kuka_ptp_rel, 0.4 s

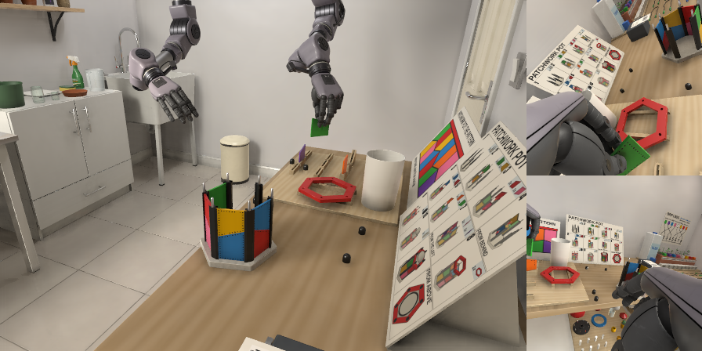R joints -7 -5 76 -124 63 111, 349 12 183, -17 43 -89, 63 73 24, 96, tips 15 -12 123, 26 105 124, 5 106 125, -16 106 122, -40 102 103. L joints -42 13 110 -26 -45 66, 221 390 179, 0 1 -100, -77 -64 -1, 0, tips 15 -40 124, 21 -54 125, 5 -54 125, -12 -42 56, -28 -40 52. Torso joints 732. Base. Camera 1206 612 426, -85 -35 -39, -39 92 2

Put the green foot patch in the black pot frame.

L: PTP_REL {A1 -2.46, A2 4.17, A3 2.77, A4 9.63, A5 6.97, A6 -16.03}
L: SET_index({index_x 0.0, index_y 0.9, index_z -1.0})
L: SET_ring({ring_x -0.1, ring_y -1.0, ring_z -0.9})
L: SET_little({little_x -0.2, little_y -0.9, little_z -0.9})
